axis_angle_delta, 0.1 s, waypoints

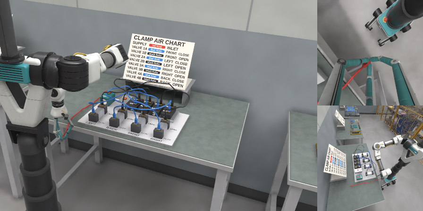R 353 54 801, 0 0 -100, -38 93 0, 7, tips 0 -10 197, 8 0 197, -12 4 198. Base. Camera -938 -674 1803, 86 14 -48, 19 -98 5

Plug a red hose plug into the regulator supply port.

position: 0.0 0.0 -0.2; rotation: 0.47 -0.45 0.76 0.1; gripper: 0.0; thumb: 0.0 0.8 -0.3; index: -0.4 -0.5 -0.2; middle: 0.8 -1.0 -0.3
base: 0.0 0.0 0.0
